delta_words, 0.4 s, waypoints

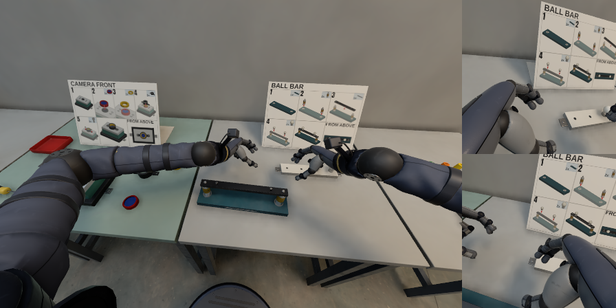R 224 423 354, -50 86 9, 17 -1 98, 62, tips 15 8 124, 24 85 126, 7 85 125, -10 40 65, -21 39 60. L 85 438 421, 77 64 -3, -4 0 -100, 61, tips 15 -9 124, 24 -85 125, 6 -84 125, -10 -40 66, -21 -39 60. Camera 557, 0 71 70, 100 0 0

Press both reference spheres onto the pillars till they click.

R right 142 down 14 away 36 tipaway 2 tipleft 9 close 1t500500500i500500500m500500500r500500501l500500500 L right 138 down 11 away 10 ccw 5 tipright 1 open 1t500500500i500500500m500501500r500500500l499500500
